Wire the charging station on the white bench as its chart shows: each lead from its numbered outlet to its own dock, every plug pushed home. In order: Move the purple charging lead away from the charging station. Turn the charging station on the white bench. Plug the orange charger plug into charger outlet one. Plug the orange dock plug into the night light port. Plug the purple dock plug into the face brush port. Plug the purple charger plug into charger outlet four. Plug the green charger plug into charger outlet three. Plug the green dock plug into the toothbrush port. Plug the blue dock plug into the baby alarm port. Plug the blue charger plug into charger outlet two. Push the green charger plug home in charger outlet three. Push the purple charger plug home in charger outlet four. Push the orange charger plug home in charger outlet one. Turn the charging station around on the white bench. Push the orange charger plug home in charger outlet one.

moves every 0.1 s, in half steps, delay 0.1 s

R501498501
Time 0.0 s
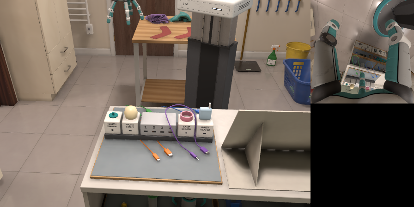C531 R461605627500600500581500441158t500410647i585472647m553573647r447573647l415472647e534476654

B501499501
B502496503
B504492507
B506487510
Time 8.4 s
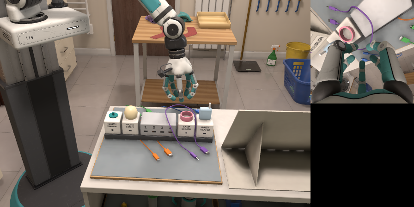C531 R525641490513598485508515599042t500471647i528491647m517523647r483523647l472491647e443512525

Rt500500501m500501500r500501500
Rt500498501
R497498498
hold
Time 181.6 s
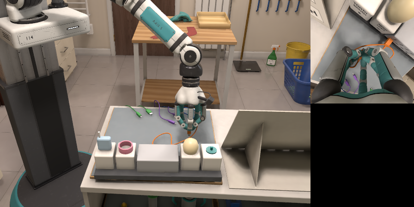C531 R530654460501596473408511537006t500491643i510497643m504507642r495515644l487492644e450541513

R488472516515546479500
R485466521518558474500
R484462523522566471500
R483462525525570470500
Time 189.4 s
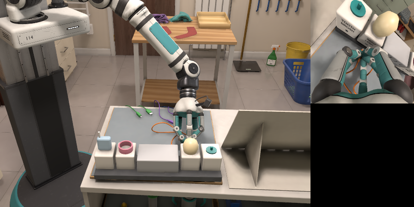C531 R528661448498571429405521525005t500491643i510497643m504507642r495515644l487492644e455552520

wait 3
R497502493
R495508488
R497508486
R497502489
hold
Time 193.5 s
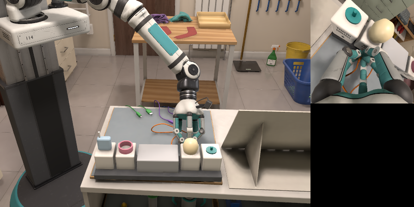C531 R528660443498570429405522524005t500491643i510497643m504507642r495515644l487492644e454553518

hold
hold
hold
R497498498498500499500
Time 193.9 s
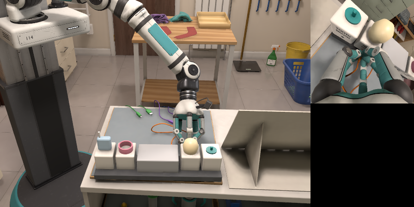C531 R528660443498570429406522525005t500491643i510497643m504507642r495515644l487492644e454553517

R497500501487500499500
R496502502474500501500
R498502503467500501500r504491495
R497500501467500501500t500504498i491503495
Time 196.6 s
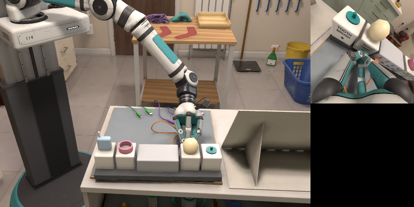C531 R528661444497550414405526518002t500493647i505502649m500511651r492506647l490496648e456562523

R498484538522500499500t500497499i503496497m503498496r501503499l500501498
R498484534523500500500t500495499i505496498m504500497r498505499l498500498
R498484527523500500500t500492499i507495499m505503498r496507499l495499498
R497486517520500498500t500490500i510495500m506506499r494509500l492498499
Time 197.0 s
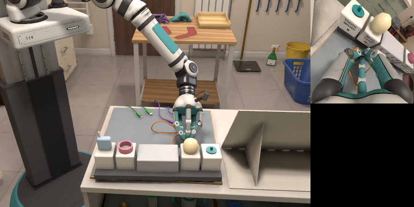C531 R528659453498562422405524522008t500489647i511498647m506512648r493508647l487495648e456552524

R498492508512502500500t500489500i511496500m507508499r493510500l489497499
R498496503t500489500i512496500m508509500r493510500l488497500
Rt500488500i512496500m508510500r493510500l488496500
Rt500488500i512496500m508510500r493510500l488496500
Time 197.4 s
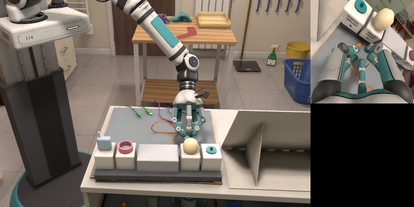C531 R528658456497569428405522524031t500476647i522493646m513519646r486519646l478493646e455548524

Rt500488500i512496500m507510500r493510500l488496500
Ri509497500m506508500r494508500l491497500
Rt500495500
hold
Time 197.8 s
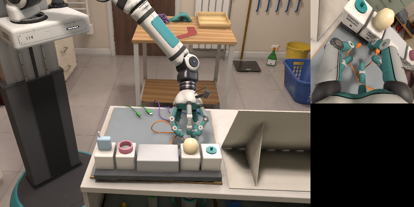C531 R528657456497569428405522524058t500462647i535488647m522530646r478530646l465488646e455547524

hold
hold
hold
R496496500e497502501
Re496504502
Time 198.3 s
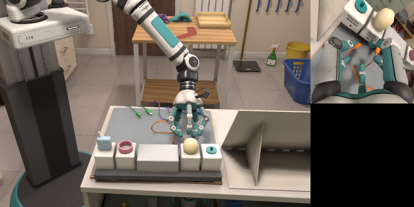C531 R528657456497569428405522524064t500460647i538488647m524532646r476532646l462488646e455548524

R497496501e495506501
Re495508501
Re493510503
Re493510503
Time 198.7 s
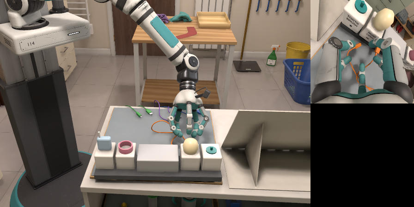C531 R528657456497569428405522524064t500460647i538488647m524532646r476532646l462488646e455548524

Re493510503
Re493512503
Re492514502
Re491514504
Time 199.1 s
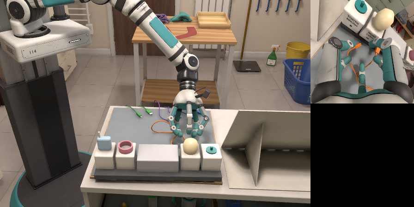C531 R528657456497569428405522524064t500460647i538488647m524532646r476532646l462488646e453550525

Re492514502
Re492514502
Re492514502
Re492516502
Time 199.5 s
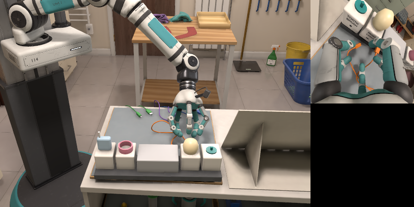C531 R528657456497569428405522524064t500460647i538488647m524532646r476532646l462488646e452552525

R497498501e492516502
Re492516502
Re495512501
Re497508501
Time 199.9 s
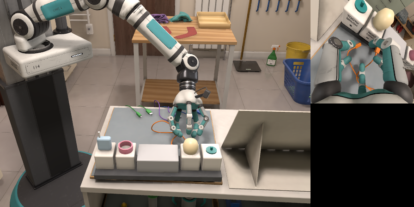C531 R528657456497569428405522524064t500460647i538488647m524532646r476532646l462488646e450555526

hold
hold
hold
R499500497501502498500t500501500i498501500m499499500r501500500l501500500
R501500494503506499500t500506498i491503498m495493498r505494498l508503498
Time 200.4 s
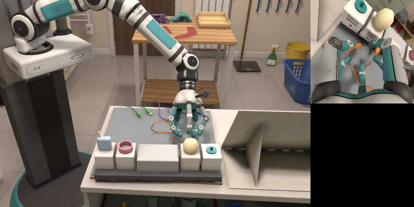C531 R528657456497569428406522525064t500460647i538488647m524532646r476532646l462488646e449555526

R505502487504512500500t500502500i499500500m499499500r501500500l501500500
R511502481505518499500t500504500i497501500m498498500r502498500l503501500
R513506478508520498500t500503501i497501501m498498501r501498501l502501501
R513506478511520497500
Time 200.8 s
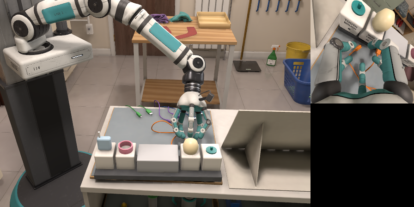C531 R530658453490572431409521535057t500464646i534489646m521530646r479530646l466489646e451561524

R509508482509518496500t500504500i496502500m498496500r502497500l504501500
R505508487507512497500t500504500i497501500m498497500r502497500l504501500
R502508492504506498500t500502499i496501499m498497499r502498499l503501499
R500506496t500509497i487504495m492490495r507490496l512504495
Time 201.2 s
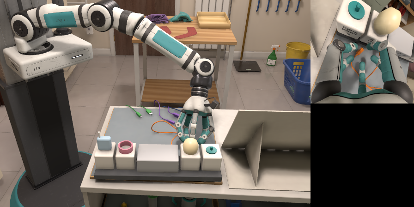C531 R533661449484576437414520547048t500469646i529491647m519526646r481527646l470490646e453573521

Rt500501500i499500500m500499500r500500501l501500500
R497498501i500500501m500500501r500500501l500500501
Rt500496502i506498503m503504503l495498503
Ri504499501
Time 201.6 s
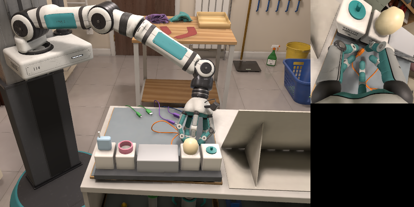C531 R533662449484577438414520547042t500471646i526492646m517523646r482524646l473491646e453575520

R497498501500502500500t500501500i499500500m500500501r500500501l500500501
R499506502500508500500t500505500i495502500m497496500r502497501l504502500
R499514502500512500500i495502500l505502500
R496518495500508500500t500505500i495502500m496495500r503495500l505502500
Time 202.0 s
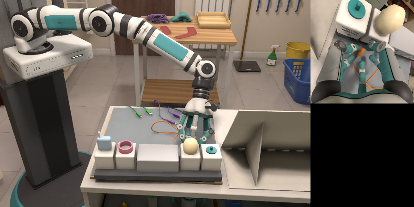C531 R533663449481577438416520550040t500473647i525492647m516522647r483523647l473491647e454578520

R492516490t500504500r504495500l505501500
R490516489t500503499i495501498m497496498r503496498l504501498
R493514491t500501500i499500500m499498500r501499500l502500500
R495512497t500503500i496501500m497497500r502497500l504501500
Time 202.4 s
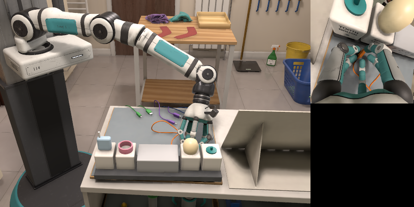C531 R532667447480577439417520552028t500478646i520493646m513518646r487518646l479493646e454584519

R495508504t500506501i495502501m497496501r503495501l505502501
R498504508t500509500i492503500m497496500r506492500l508503500
R500504507t500505500i495502500m497495500r503495500l505502500
R499504506t500506500i495502500m497495500r499500500l501501500
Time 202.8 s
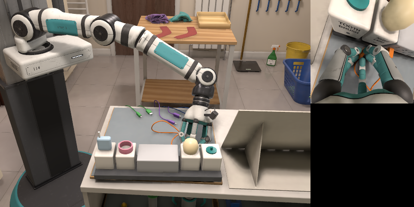C531 R532669448480577439417520552017t500484647i515495647m510514647r491514647l484494647e454586519

R498502503t500505500i495502500m497495500
R498500503t500505500i495502500m496495500r497502500
Rt500506499i494502499m496495499
Rt500506499i492502501m495494500l498500500
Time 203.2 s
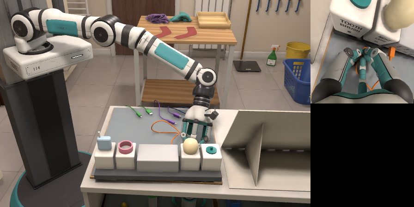C531 R533669448480577439417520552010t500489647i511497648m507510648r492514646l486495646e455587520

Rt500506499i492502501m495492501
Rt500503498i494501497m496493499r499498500l502501499
Rt500507496i490503491m495491492r503494497l507503497
Rt500507495i489503490m495491491l508503496
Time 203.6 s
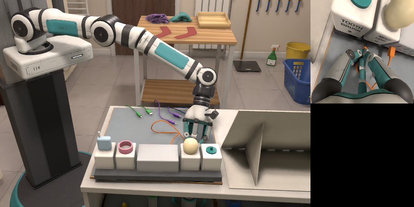C531 R533669448480576439417520552007t500490648i510497651m504508650r491513646l485495646e455587520

Rt500508496i488504492m495491492r504494497l508503497
Rr504494497l507503497
hold
R495502504
R497502510502496501500
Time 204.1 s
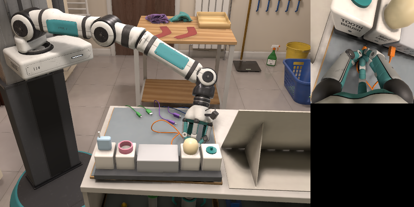C531 R533669449480576439417520552005t500491647i510498648m504508648r492512646l488495646e455587520

R497502517502488501500
R497502524500476500500
R498502527501470498500
R496502523503472499500
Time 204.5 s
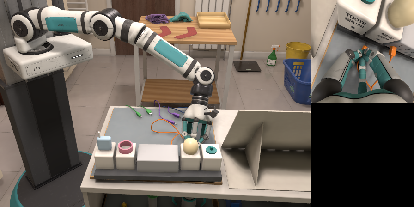C531 R533669451485576437413520544005t500491648i510497649m504508648r493512645l489496646e454579521

R496498514502476501500t500507496m495491494l506502497
R497498512500478500500t500508496i486504492m494490493r504495497l507502496
R497498501500500500500t500509495i485504491m493489492r505494496l508502495
Rt500508496i486504492m494490493r504495497l507502496
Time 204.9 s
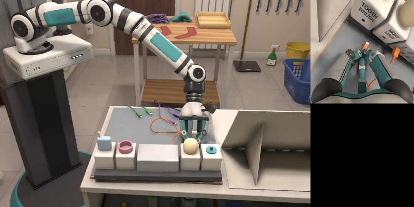C531 R534670455498577436406519527002t500492647i510498648m504507647r492510645l489497645e453568523

Rt500508495i485504491m494489492r505494496l509502495
R497498498t500509495i484504490m493488492r506493495l510502495
Rt500510494i482505489m492487491r507492494l511503494
hold
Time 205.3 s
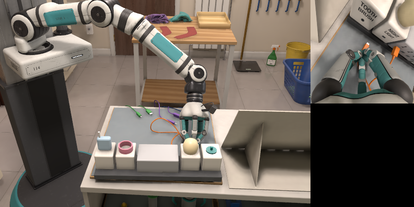C531 R534670454495577436407519531001t500493647i510498648m503506647r492510645l489497645e453570522

R497496501500494500500t500510494l511503493
R498496503498486499500
R497496505499482497500
R498496508501480498500
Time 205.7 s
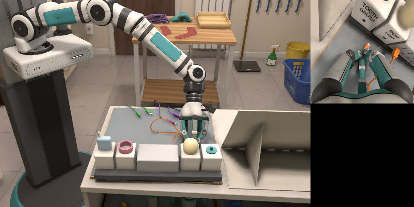C531 R534670454498577436405519526001t500493647i510498648m503506647r492510645l490498645e453567523

R499494509500480500500
R497496510500478500500
R498498508500480500500
R498500503500484500500
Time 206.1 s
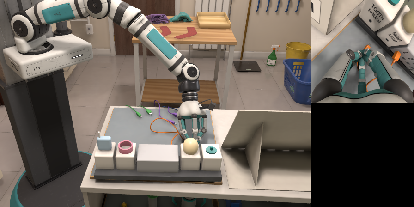C531 R534669456508577436403520511001t500493647i510498648m503506647r492510645l490498645e451561523

R496500502501490498500
hold
R497498501
hold
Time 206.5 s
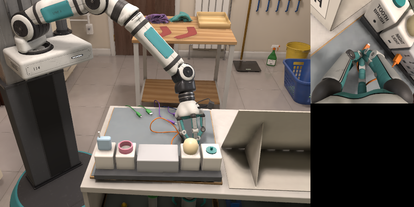C531 R534670457514577437402520503001t500493647i510498648m503506647r492510645l490498645e450558523

hold
R497494501t500509494i484504489m493488491l510502494
R497492501t500505496i489502493m496492494r505494497l507501497
R497488501t500496499i499499497m503501498r501500500l500499500
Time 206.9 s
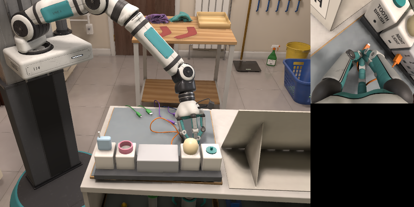C531 R534670457514577437402520503001t500493647i510498648m503506647r492510645l490498645e450558523

R497482501t500490500i507497499m507508500r498505502l494497502
R498476496500506500500t500487500i509496498m509510500r495508501l490496501
R497472489499514502500t500487501i511496499m509512501r494510501l488496501
R501474479499518502500t500488500i512496500m509511501r493510500l488496500
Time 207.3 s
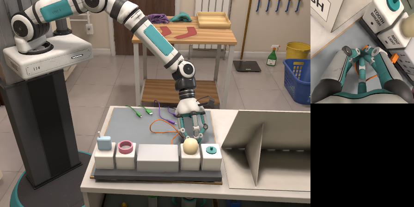C531 R534666457513577437402520505014t500484646i514496647m508512646r490513646l485495646e449557523

R501480475500518500500t500489500i512496500m508510500r493509500l489496500
R498484480500514500500m505507500
R498488492i505498500
R498494499498502499500
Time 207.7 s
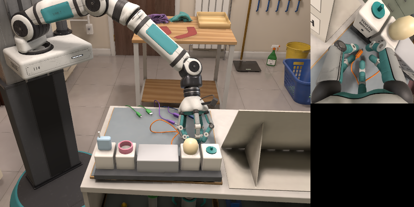C531 R535662452504577436403520517042t500470646i527491646m517523646r483523646l472491646e450560522

hold
R497498501500500500500
hold
hold
R494498499501506491500t500501500i499500500m499499500r501500500l501501500
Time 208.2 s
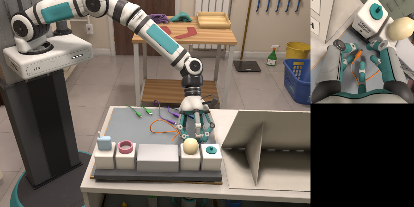C531 R535662452504576436404520518045t500469646i529490646m518525646r482525646l470490646e450560522

R492498498502512485500t500505500i496501500m497496500r503497500l504502500
R489498498503514483500
R490500497501514482500i496502500l504501500
R491510492501508482500m499498499r501498499l503501499
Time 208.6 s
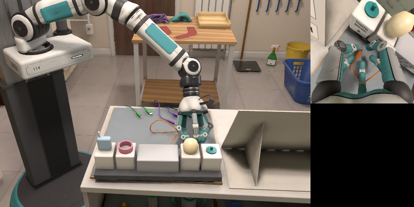C531 R534662452506577436407528525039t500473646i527491646m516522646r484523646l473491646e449558521

R494522490500502484500t500505498i493503497m496494497r504494497l507502497
R497522489t500501500i499500500m500499500r501499500l501500500
R501518491499500497500t500502499i497501499m498497499r502498499l503501499
R500510496t500499501i502499502m501502502r498503502l497499502
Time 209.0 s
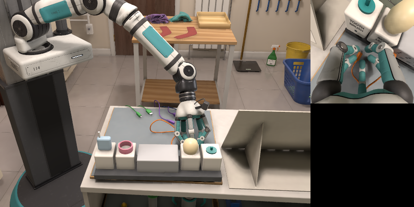C531 R533666450511576436411537528030t500477645i522493645m513518645r486519645l478493645e449558520

R499504502500500500500t500503501i499500501m499499501r500499501l501500501
R500504507501500510500i498501501m499498501r502496501l505501501
R502506508502500520500t500505500i495502500m497496500r505493501l505502500
R505508508502500524500t500505500i492503500m495494500r505492501l507503500
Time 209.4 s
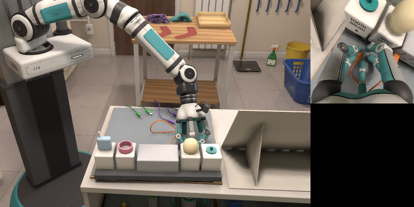C531 R534668449509577436411534528029t500478647i522493646m513518646r487519646l478492646e450561520

R501506505500500523500t500505500i495501500m497496500r497502500
R499504502500500516500t500505500i495501500m497496500l504504500
R496502500t500502499i499500499m499499499r498499499l501504499
Rt500502498i495502497m497496497r503491498l504505497
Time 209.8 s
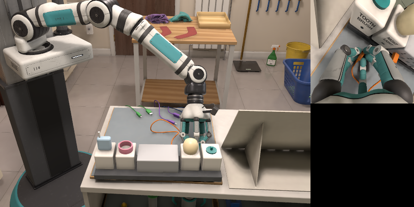C531 R535669451497577437406520529018t500484647i516495647m510513647r491517645l485491647e453570521

Rt500505496i491503494m495493494r506487496l508507494
Rt500507496i488504493m493490493r507485493l512508492
Rt500507496r506486492l512509492
hold
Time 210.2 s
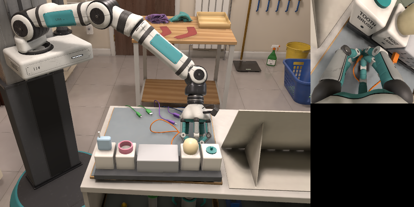C531 R535670451497578437406519529009t500488644i510496643m506509643r495514645l487491645e453571521

Ri493503496
Rr504486493
Rt500504498
hold
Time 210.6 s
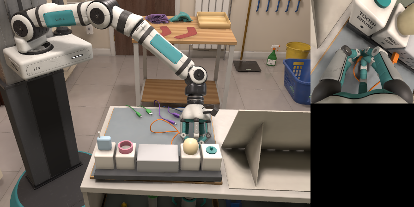C531 R534670451497577437406519529007t500489643i509496643m506508642r496514645l488491645e453571521

hold
hold
R497496501
R497490501
R497482501
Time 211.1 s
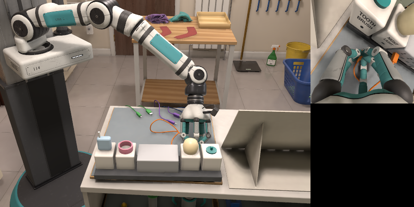C531 R535669451497577437406519529007t500488644i509496643m506508642r496514645l488491645e453570521

R497472501
R497466501
R497476501
hold
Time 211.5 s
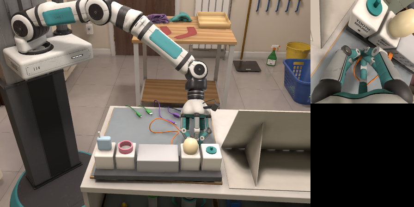C531 R535664451497577437406519529007t500488644i509496643m506508642r496514645l488491645e452567521

hold
R490494494496500500500
R479490488493498500500
R473488484491498499500
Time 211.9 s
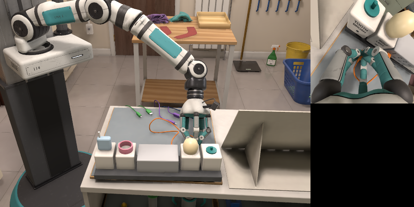C531 R533663450497576435406520528007t500488644i509496643m506508642r496514645l488491645e452566521

R470488480491498499500
R476492481493498500500
R485496486496498500500
R492496493
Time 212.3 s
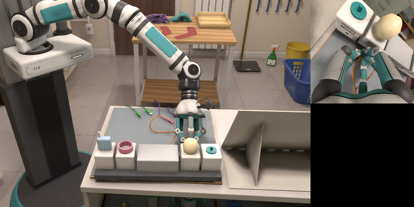C531 R529662446498572431406521525007t500488644i509496643m506508642r496514645l488491645e450561520

hold
hold
hold
R493496496
R492496490
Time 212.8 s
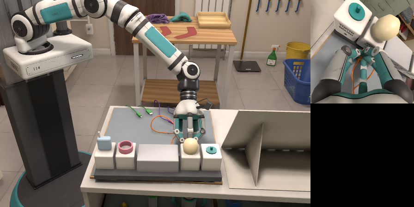C531 R528662445498572431406522525007t500488644i509496643m506508642r496514645l488491645e449560520

R493496491
R495496492
hold
R497498501
